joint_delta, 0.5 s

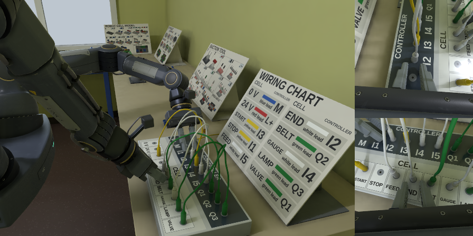R joints 24 37 20 129 22 -25 -60, 476 -180 849, 61 19 -76, 31 -95 0, 22. L joints 17 83 63 67 -56 54 -51, 594 -64 846, 3 -64 -77, -100 -4 0, 22. Torso joints 503. Base. Camera 388 -723 1267, 22 88 -42, 97 -25 0

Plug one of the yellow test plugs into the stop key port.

R527404517568493531520504 L571462527549508528478504 B500500500
